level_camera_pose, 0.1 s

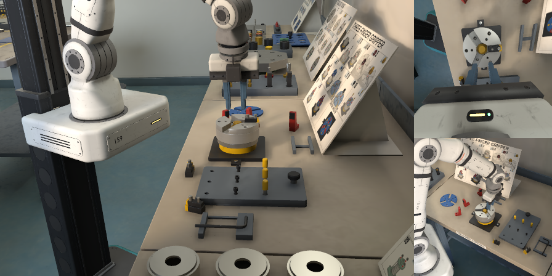R 53 329 982, 3 99 16, 99 -1 -11, 24. Base. Camera 468, -2 39 92, 100 5 0
R513582495503599516599499489024 B500500500

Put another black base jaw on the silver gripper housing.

R504583489502599513599500489024
